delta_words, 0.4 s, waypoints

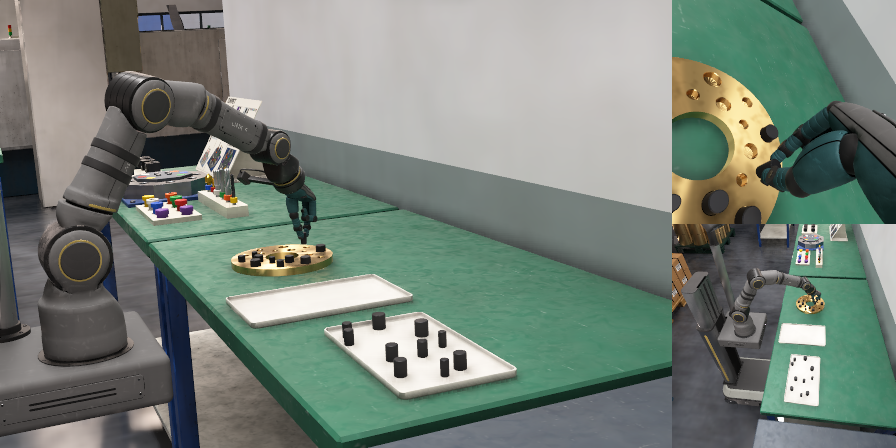R -86 371 1742, 0 100 0, 55 0 83, 1, tips 13 30 105, 14 50 106, 5 37 56. Base. Camera 441, -1 20 98, 100 5 0

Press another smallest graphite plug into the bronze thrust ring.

R left 3 down 12 ccw 1 close 1t502508498i500491498m500500500
